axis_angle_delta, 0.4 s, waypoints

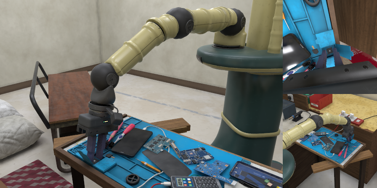R 632 461 22, 18 19 -97, 68 68 26, 22. Camera 554 1034 419, -9 -93 -35, -100 10 -1

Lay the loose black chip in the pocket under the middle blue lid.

position: -0.2 -0.2 2.1; rotation: 0.92 -0.11 -0.37 0.1; gripper: 2.2
